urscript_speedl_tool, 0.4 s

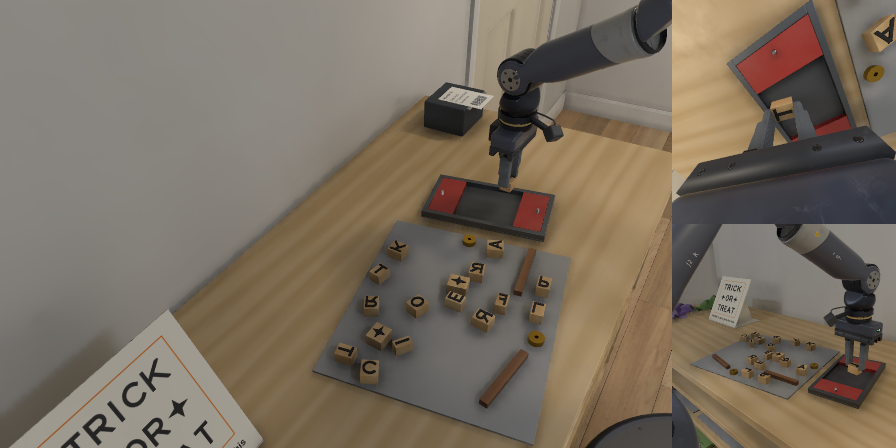R 297 680 953, 0 100 0, -62 0 -79, 29. Camera 1553, -5 63 77, 100 7 0

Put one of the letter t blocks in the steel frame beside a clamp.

speedl(in_tool([0.026, -0.042, 0.029, -0.01, 0.00, -0.51]), a=5)
rq_move(208)
